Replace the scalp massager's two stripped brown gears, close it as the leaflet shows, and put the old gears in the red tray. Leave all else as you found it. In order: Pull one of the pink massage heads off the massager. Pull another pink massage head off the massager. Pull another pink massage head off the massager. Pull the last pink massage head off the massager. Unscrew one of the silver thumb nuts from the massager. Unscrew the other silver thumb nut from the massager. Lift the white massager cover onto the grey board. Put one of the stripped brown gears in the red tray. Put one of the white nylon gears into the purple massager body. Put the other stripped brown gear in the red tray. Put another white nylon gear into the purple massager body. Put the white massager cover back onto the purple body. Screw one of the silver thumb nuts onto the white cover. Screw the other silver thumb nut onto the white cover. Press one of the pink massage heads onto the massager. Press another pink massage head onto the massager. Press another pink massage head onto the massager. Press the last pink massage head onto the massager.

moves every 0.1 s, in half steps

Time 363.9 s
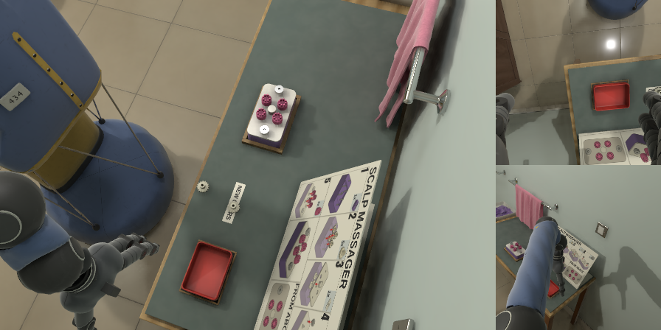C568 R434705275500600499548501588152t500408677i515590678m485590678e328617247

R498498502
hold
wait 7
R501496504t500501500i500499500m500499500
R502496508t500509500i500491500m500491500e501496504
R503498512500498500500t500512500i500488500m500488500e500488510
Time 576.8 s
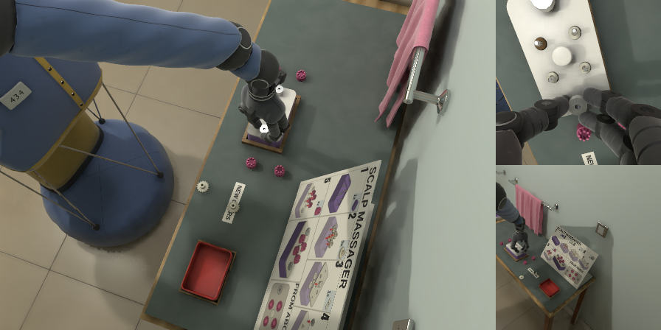C568 R500756379500600500578500437014t500477677i515515678m485512678e411602344

Rt500497500i500504500m500504500
Rt500494500i500509500m500512500
Rm500512500
Rt500499500i500506500m500508500
Rt500502500
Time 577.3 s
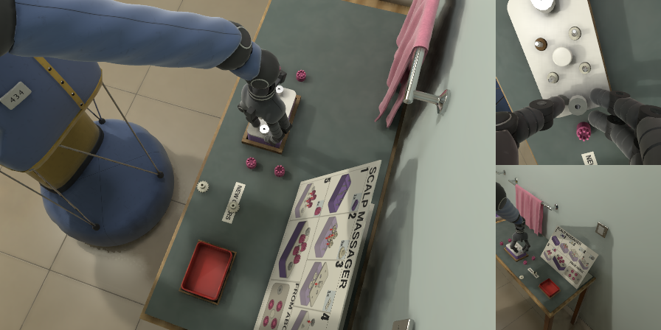C568 R500756379500600500578500437030t500472677i515524678m485524678e411602344

hold
R498498502500512500500e509512477
R498498502500532500500e519528445
R500500500500560500500e527546416
R498500500500586500500
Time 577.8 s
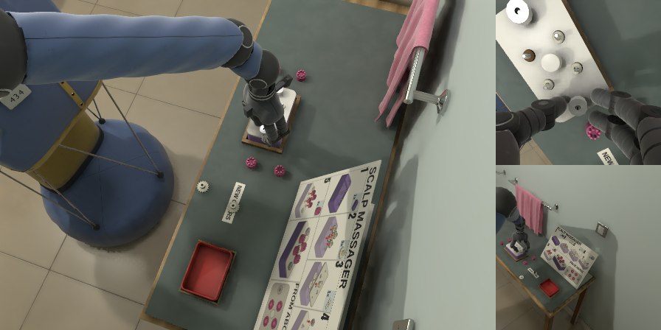C568 R500756380500600501554501416028t500474677i515524678m485524678e414607334

R498500500500600500500
R499498504498606500500
R497498505498606500500
R498498502498606500500
R500498502500606500500
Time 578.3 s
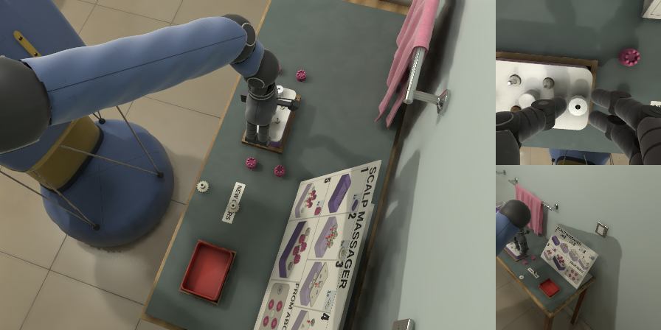C568 R499756380501600500471500404028t500474677i515524678m485524678e419617321

R500498502500608500500
R498500502498606500500e519540473
R498500502498606500500
R498498502498606500500
R498498502500606500500e519542473
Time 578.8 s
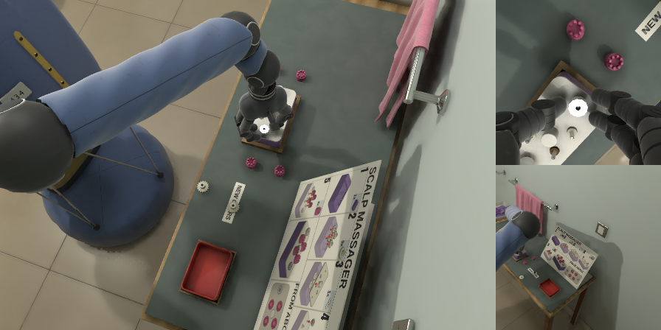C568 R500756380501600500402500481028t500474677i515524678m485524678e423627312

R499500504500602500500
R500498502500594500500e515534482
R500500502500588500500e508520492
R498498502500592500500
R499498504500598502500
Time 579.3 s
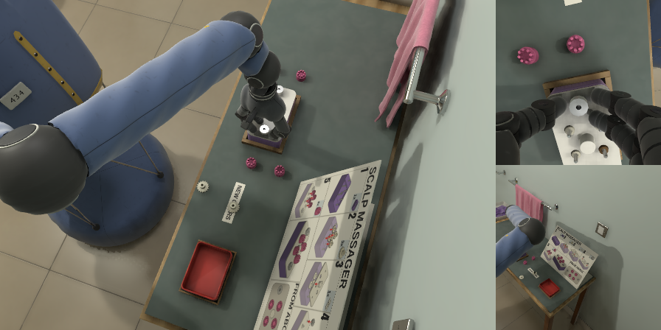C568 R500756380500600500423500563028t500474677i515524678m485524678e425634307

R500498502500600502500e515538482
R500500502498600500500
R498498502498602500500
R498498502500602500500e513540483
R500498502500602500500
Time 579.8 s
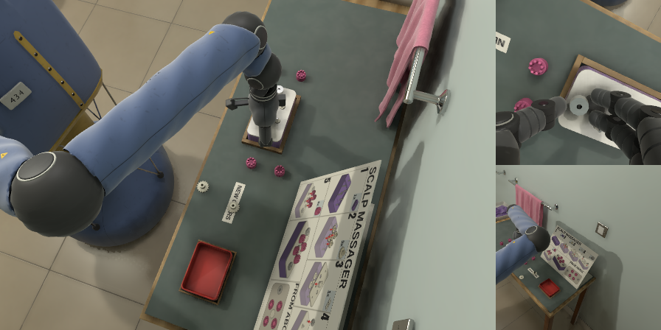C568 R500756379500600500505500600028t500474677i515524678m485524678e428644301

R498498502500602500500
R498500502500600500500e510534490
R498500502500600500500
R499498504500598500500
R498498502500594502500e509530494
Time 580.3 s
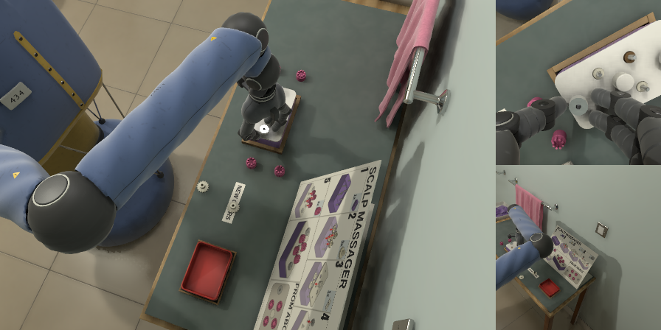C568 R500756379500600501582500557028t500474677i515524678m485524678e430653297

R500498502498588502500e503502503
R498498502498574500500e494470511
R498498502500554498500e489458515
R498498502500528500500
R498498502500510500500
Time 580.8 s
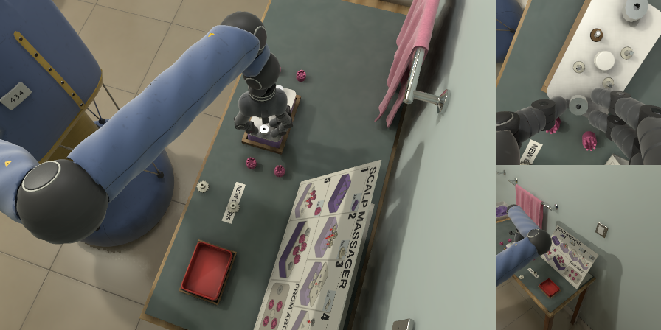C568 R500756379499600500599501511028t500474677i515524678m485524678e429648299

hold
hold
R500500502e499492504
R500502502e497484507
hold
